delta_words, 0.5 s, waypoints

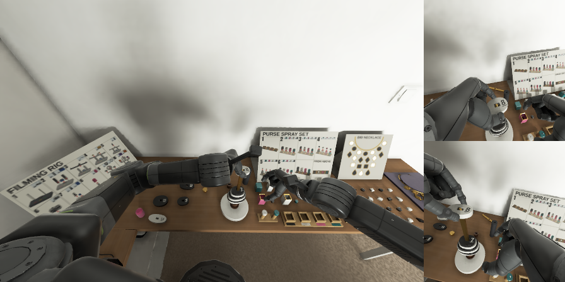R 204 493 284, -46 89 7, 14 0 99, 43, tips 15 7 125, 15 86 125, 7 44 74, -10 40 66, -22 39 59. L 109 423 318, 53 85 6, 11 0 -99, 20, tips 17 -23 125, 15 -72 125, 7 -45 63, -10 -43 56, -22 -42 51. Base. Head 15 42. Camera 1494, 0 66 75, 100 0 0

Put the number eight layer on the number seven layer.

R right 0 tipaway 0t501500500i500500500m500500500r500500500l500500500 L left 2 down 70 close 16t500491498i500509499m500500500r500500500l500500500 B500500500 E501500
